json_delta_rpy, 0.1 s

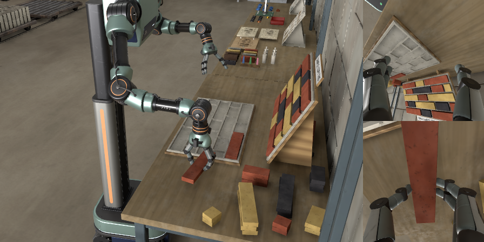R 444 -504 929, 0 -1 -100, 96 -29 1, 44, tips 0 -30 144, 12 30 146, -12 30 146. L 422 269 1034, 35 -40 -85, 74 67 0, 126, tips 0 75 145, 12 -74 147, -12 -74 147. Base. Camera 591 -1727 1791, -16 86 -48, 98 18 0

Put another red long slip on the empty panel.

{"right": {"position": {"x": -9.3, "y": 20.4, "z": 1.0}, "rotation": {"roll": -0.1, "pitch": 0.0, "yaw": 1.0}, "grip": 0.23}}
